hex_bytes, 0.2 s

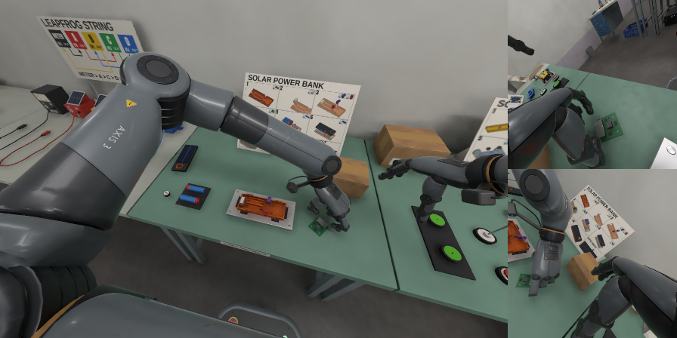R 346 350 241, 0 100 0, -13 0 99, 96, tips 17 -13 122, 29 106 123, 6 107 125, -18 107 121. L 215 509 260, 0 100 0, -79 0 61, 25, tips 17 -18 108, 27 -75 109, 6 -44 74, -13 -40 67. Base. Camera 532, 0 74 68, 100 0 0

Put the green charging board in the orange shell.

8008008008008008000008008008008008008008008008008008008008027FC815800800800BD7800800800800800800800800800800800800800800800
